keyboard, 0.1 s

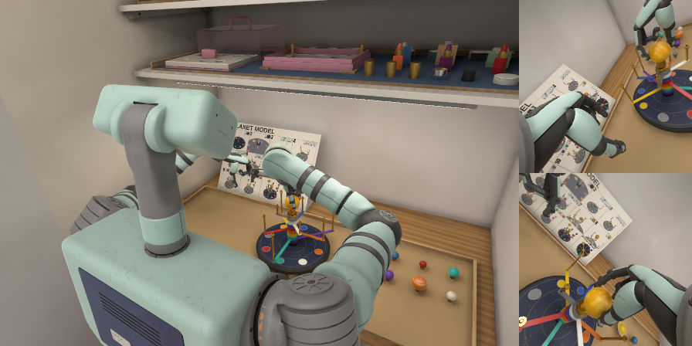R 68 541 819, 0 100 0, 54 0 84, 17, tips -4 18 105, 30 57 105, 5 37 60. L -83 542 946, 8 98 -15, -89 0 -46, 32, tips 13 -9 105, 13 -69 105, 5 -36 63. Base. Camera 737, -3 48 88, 100 6 0

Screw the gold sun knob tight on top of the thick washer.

R> x14 thumb 1 -1 0 index -1 1 0
